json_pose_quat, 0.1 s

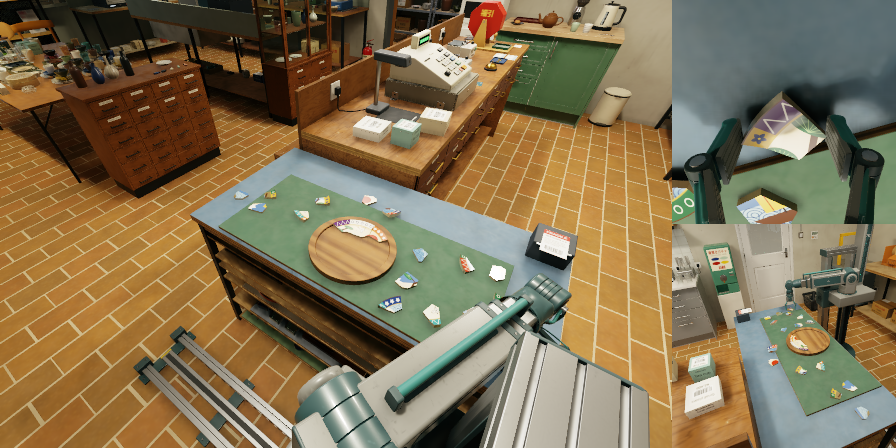R -132 -461 821, 0 0 -100, 28 96 1, 68. Base. Camera 4 102 1601, 43 -60 -68, -81 -59 0
{"arm": {"position": [-0.132, -0.461, 0.821], "rotation": [0.001, 0.139, 0.990, 0.002], "gripper": 0.068}, "base": [0.000, 0.000, 0.000]}

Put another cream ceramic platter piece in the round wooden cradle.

{"arm": {"position": [-0.121, -0.462, 0.851], "rotation": [0.001, 0.120, 0.993, 0.002], "gripper": 0.062}}
